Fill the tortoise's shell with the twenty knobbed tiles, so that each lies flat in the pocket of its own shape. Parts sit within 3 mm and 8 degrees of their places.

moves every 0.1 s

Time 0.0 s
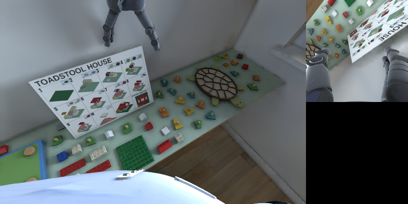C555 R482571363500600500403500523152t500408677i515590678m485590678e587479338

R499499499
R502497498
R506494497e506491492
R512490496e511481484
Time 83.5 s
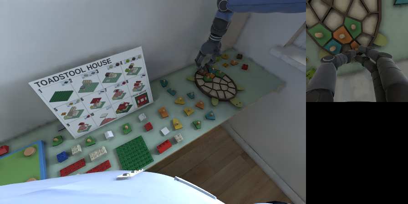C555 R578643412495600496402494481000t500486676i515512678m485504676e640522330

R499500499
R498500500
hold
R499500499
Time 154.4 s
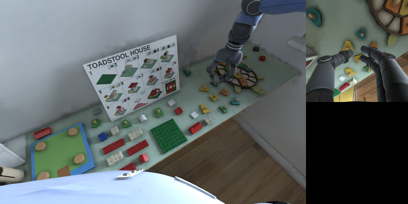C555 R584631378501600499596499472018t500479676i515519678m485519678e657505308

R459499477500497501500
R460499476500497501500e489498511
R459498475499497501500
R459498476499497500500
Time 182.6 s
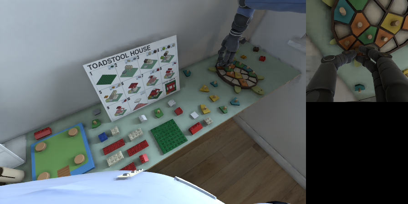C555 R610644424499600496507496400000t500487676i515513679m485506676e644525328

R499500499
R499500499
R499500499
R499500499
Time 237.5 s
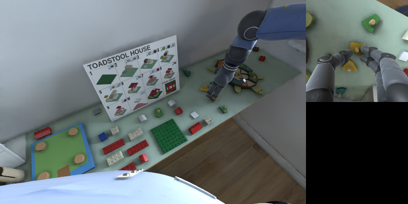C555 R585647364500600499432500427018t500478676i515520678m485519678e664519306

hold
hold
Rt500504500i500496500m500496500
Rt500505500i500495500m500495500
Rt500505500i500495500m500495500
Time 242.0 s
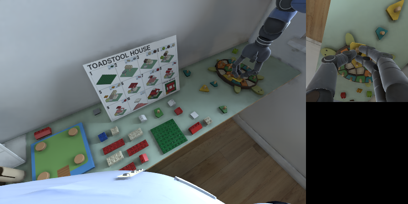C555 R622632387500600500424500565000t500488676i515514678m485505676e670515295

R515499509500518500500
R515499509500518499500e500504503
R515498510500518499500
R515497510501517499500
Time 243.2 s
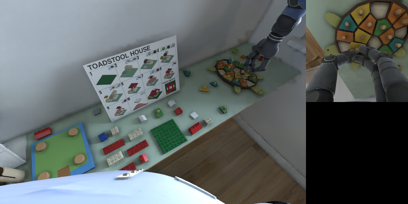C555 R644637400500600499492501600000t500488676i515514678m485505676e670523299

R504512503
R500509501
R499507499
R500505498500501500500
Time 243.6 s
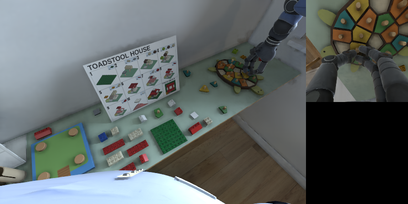C555 R645641401501600499494501600000t500488676i515514678m485505676e670525300

R500502499i500490496
R499500499
hold
hold
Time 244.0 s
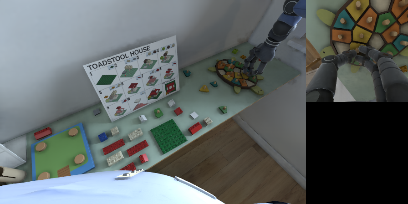C555 R645642401501600499495501600000t500488676i515514678m485505676e670525300

R499498500
hold
hold
R499498499
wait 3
R499498499502498500500
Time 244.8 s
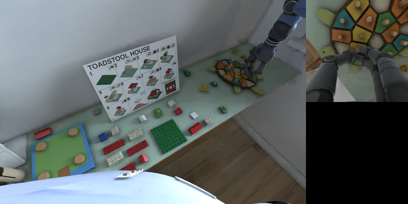C555 R645642401501600500494500600000t500488676i515514678m485505676e670525300

R499499499504497500500
R499499499504497501500
R499499499503498501500
R500499500502499500500
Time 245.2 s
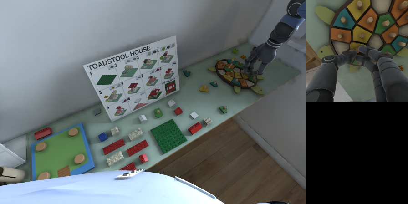C555 R645642401500600505491495599000t500488676i515514678m485505676e672526296

R499500500
R498500500
R498500499
R499500499
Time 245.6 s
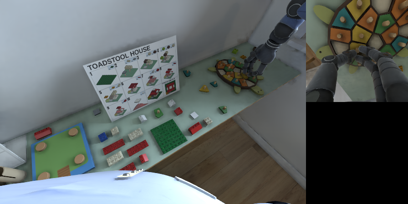C555 R645643401500600505490495599000t500488676i515514678m485505676e673527296

R499500499
R499500499
R499500499
R499500499
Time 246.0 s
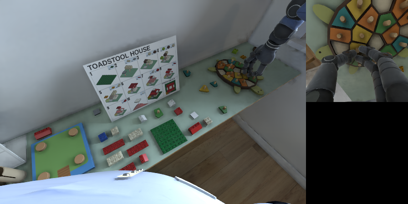C555 R645644401500600505490495599000t500488676i515514678m485505676e673527296

hold
R498500499
hold
R499500500
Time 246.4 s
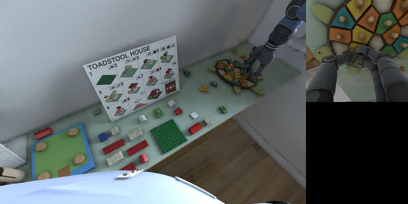C555 R645644401500600505490495599000t500488676i515514678m485505676e673527296

hold
R499499499
hold
R499499499
hold
Rt500504499i500491497
Rt500501500i500497499
Rt500499500i500501500m500501500
Rt500498500i500502500m500502500
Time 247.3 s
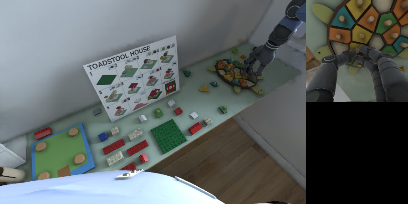C555 R645645401500600505490495599000t500487676i515515679m485505676e673528296

Rt500496500i500503500m500504500
Rt500495500i500504500m500505500
Rt500492500i500506499m500511501
Rt500491501i500503500m500510502
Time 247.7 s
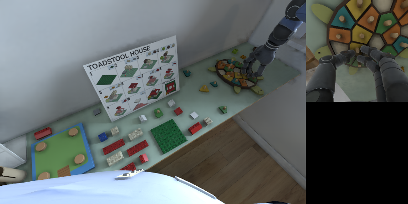C555 R645645401500600505490495599012t500482676i515520678m485513677e673528296

Rt500492501i500501500m500508502
Rt500493501i500499500
Rt500495501m500503500
hold
Rm500501500
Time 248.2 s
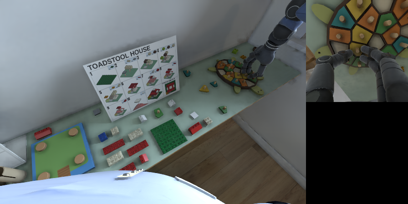C555 R645644401500600505490495599021t500476676i515520678m485520678e673528296

hold
Rt500498502
Rt500499502
hold
Rt500499501
R499496499t500499501
R499490499t500500501
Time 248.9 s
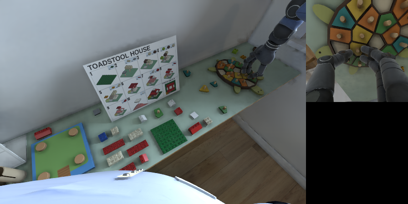C555 R645644401500600505490495599021t500476678i515520678m485519678e673527296

R498482499t500501500e499492498
R496476497500499500500t500503499
R488475488500498500500
R480478478500498500500
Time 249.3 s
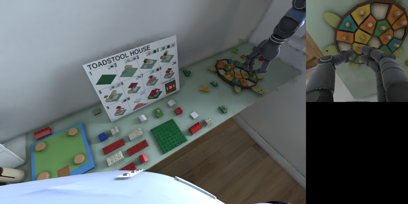C555 R642634398500600505488495599018t500479677i515520678m485519678e673522293

R475486470499498500500
R472495466498497500500e507497488
R469500465498497500500e503491490
R468500465498497500500e501485491
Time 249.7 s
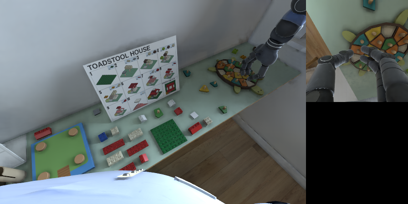C555 R630633384500600504484496599018t500479677i515520678m485519678e676519287

R468499465498496500500
R469498465498496500500e503496492
R470500465498497500500
R470499466498497501500
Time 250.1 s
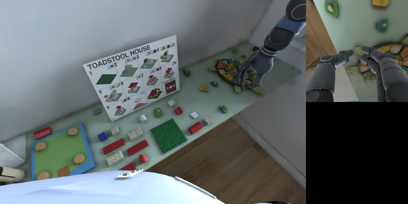C555 R617632369501600503479498598018t500479677i515520678m485519678e677516284

R469499465498496501500e503499495
R469500464498496500500
R469499465499497500500
R470500466499497500500e501501498
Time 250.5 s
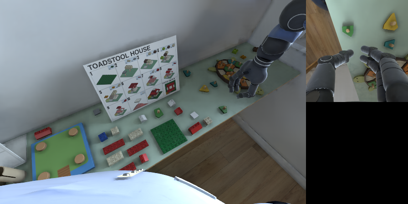C555 R605633354501600502474499597018t500479677i515520678m485519678e678516282

R473503470498497501500
R477508474498498501500
R485511482
R491512490499499500500
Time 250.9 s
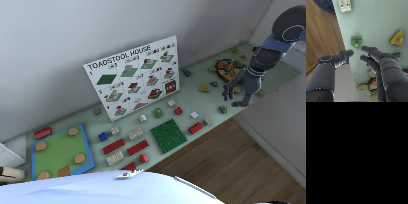C555 R597637345501600500472500596018t500479677i515520678m485519678e678516284

R496510496
R497508498e501504501
R498505498
R499502499
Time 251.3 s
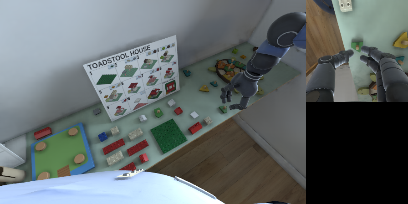C555 R596641344501600499471501596018t500479677i515520678m485519678e677518285

R499500500
hold
hold
R498502499
R498506499
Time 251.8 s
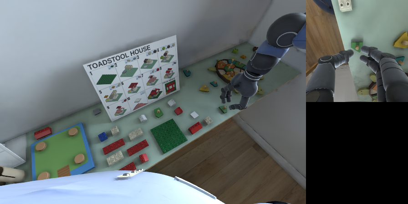C555 R596641344501600499471501596018t500479677i515520678m485519678e677518286

R499508500
R499509500
R499508499
R499507499
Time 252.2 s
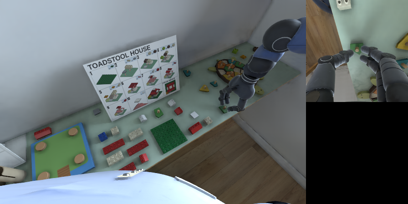C555 R596645345501600499471501596018t500479677i515520678m485519678e677521287

R499505499
R499503499
R499501499
hold
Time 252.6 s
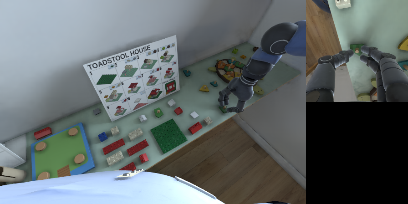C555 R596648345501600499471501596018t500479677i515520678m485519678e677522288

hold
Rt500505499i500496500m500496500
Rt500506499i500495500m500495500
Rt500506500i500495500m500495500
Rt500505500i500495500m500495500
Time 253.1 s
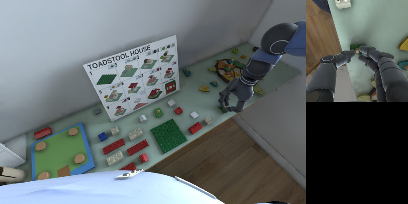C555 R596648344501600499471501596008t500485677i515515678m485515678e677522287

Rt500505500i500495500m500495500
Rt500501500i500499500m500495500
Rm500495500
Rt500502499i500497499m500499500
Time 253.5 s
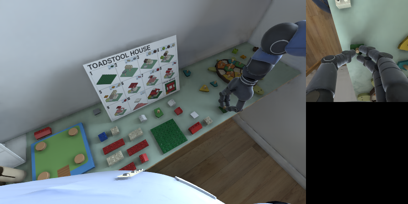C555 R596648345500600499471501596003t500486677i515514679m485509678e677522287

Rt500506498i500495498m500499499
Rt500508497i500493498m500497498
Rt500509496i500492497m500496498
Rt500508497
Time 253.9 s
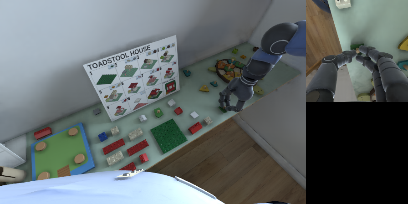C555 R596648345500600499471501596000t500488676i515514679m485506676e677522287

Ri500491497
hold
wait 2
R499494499
R499488499
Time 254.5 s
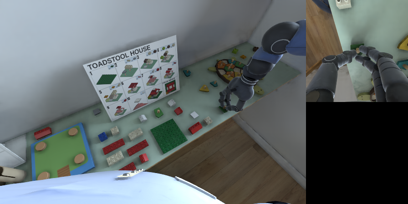C555 R596646344500600499471501596000t500488676i515514679m485505676e677522287

R498481500e501490494
R498477502
R501471509
R505470517
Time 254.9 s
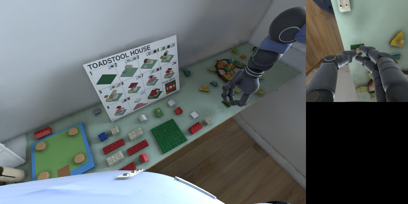C555 R597636347500600500471500596000t500488676i515515679m485505676e677517285

R509478529500499500500e495488503
R511490537
R512496542
R512498543e490501517
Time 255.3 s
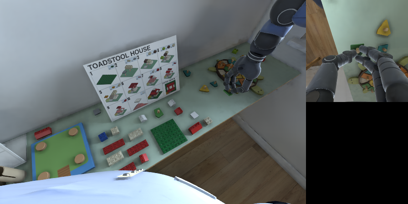C555 R602632363500600499470501595000t500489676i515515679m485505676e674514289

R512498542
R512498542501499499500
R513499542e488501520
R513499542
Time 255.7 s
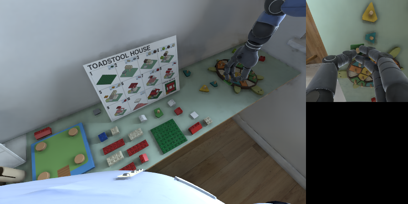C555 R608633382500600499469501595000t500489676i515515679m485505676e668514298

R513499541
R512499541501499500500e484502521
R512498542
R512497542
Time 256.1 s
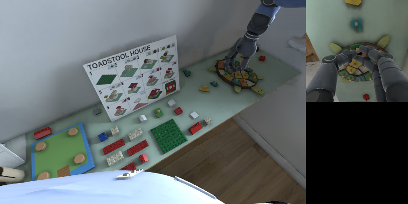C555 R614632400500600499468501595000t500489676i515515679m485505676e661513307

R512498542
R513499542501499499500e477504527
R513499542
R512498542
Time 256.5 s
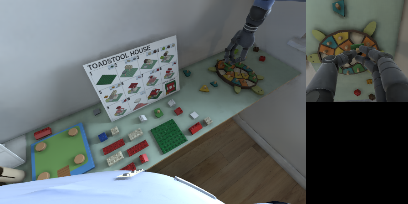C555 R620632418500600498468501595000t500489676i515515679m485505676e652515317

R513499541e473508528
R513502539t500506498i500490496
R510508532
R506514523501499499500
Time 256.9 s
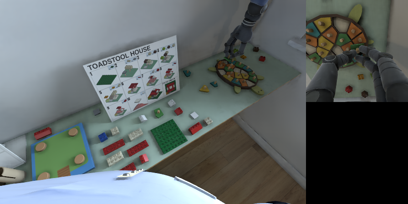C555 R625635433500600498468501595000t500488677i515514679m485505676e641519328

R504515513
R501513505
R499510500
R499506499
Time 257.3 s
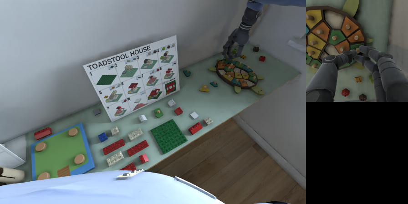C555 R626641436500600499467501594000t500488677i515514679m485505676e638523332

R499503499
R499502499
hold
R499499499
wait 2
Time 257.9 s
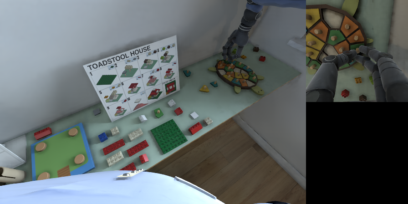C555 R626642436500600499467501594000t500488677i515514679m485505676e639524332

hold
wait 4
R499499499501500500500
R499499498503498501500
R499499498504497502500
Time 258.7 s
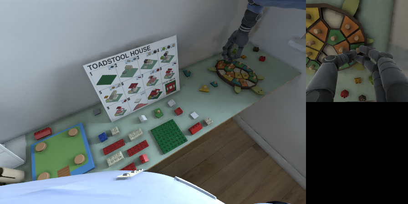C555 R626643436499600502465498594000t500488677i515514679m485505676e641524330

R499498498503498502500
R498499499502498502500
hold
R499499499
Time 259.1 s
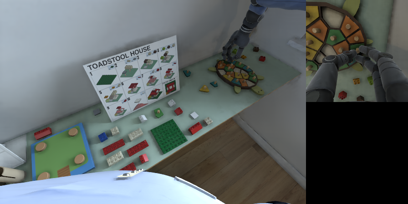C555 R626643436497600504463495593000t500488677i515514679m485505676e644525328

R499499499
R499500499
R499500499
R499500499
R499500499
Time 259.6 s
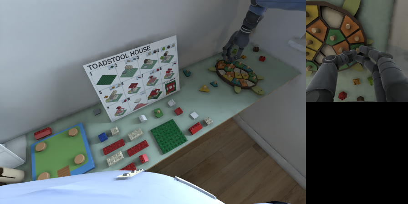C555 R626644436497600504463495593000t500488677i515514679m485505676e644525328

R499500499
R499500499
R499500499
R499500499
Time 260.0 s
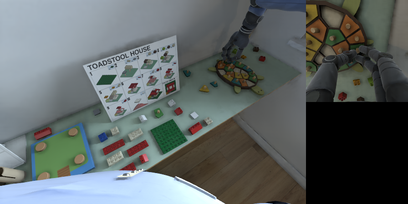C555 R626644436497600504463495593000t500489677i515514679m485505676e644526328

R499500499
R498501499e496502503
hold
R499498499
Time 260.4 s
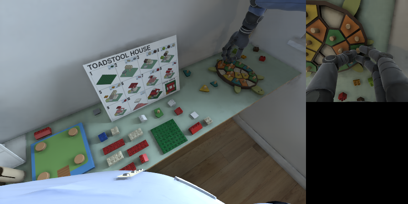C555 R626644436497600504463495593000t500489676i515515679m485505676e643524328

hold
hold
hold
hold
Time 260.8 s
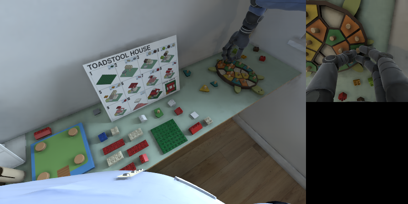C555 R626644436497600504463495593000t500489677i515515679m485505676e643524328

hold
Rt500503499i500494498e500508503
Rt500501500i500499500
Rt500499500i500501500m500502500
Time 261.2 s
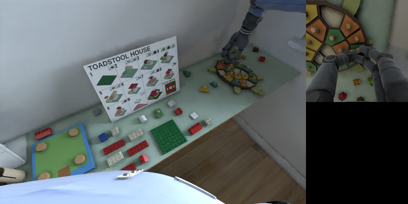C555 R626645436497600504463495593000t500488677i515516679m485505676e644526328

R498499499t500497500i500503500m500503500
Rt500496499i500503499m500505500
Rt500491500i500506499m500509501
Rt500491500i500504499m500510501
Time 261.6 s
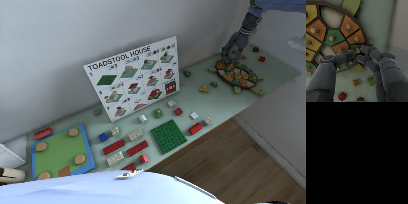C555 R626645436497600504463495593011t500483676i515520678m485512676e644526328

Ri500501500m500508502
Ri500499500m500505501
Rm500503501
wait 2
R499494499
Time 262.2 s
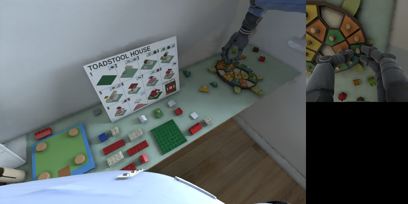C555 R626645436497600504463495593019t500478676i515520678m485519678e644526328

R499488499
R498482498t500501500
R496478496
R490477487500498499500
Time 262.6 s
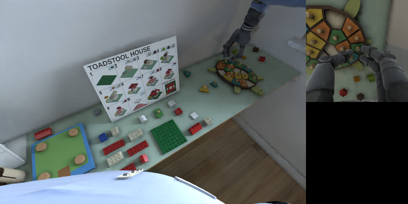C555 R625639435497600504463495593019t500478676i515520678m485519678e645523327

R484479476499497499500e508486488
R479487466499496499500
R475495463499496500500
R474500462498496500500e512497487
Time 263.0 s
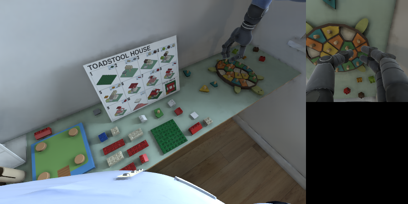C555 R617633423498600504458496591018t500479676i515520678m485519678e651517319

R474501462498495500500
R474500462498495499500
R474499462498495499500e508497491
R474499462498495500500
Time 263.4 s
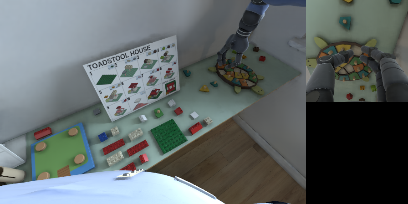C555 R606633407500600502452498588018t500479676i515520678m485519678e656514313

R474500463498496500500
R477504467498496500500e504501496
R481507473498497500500
R488510482
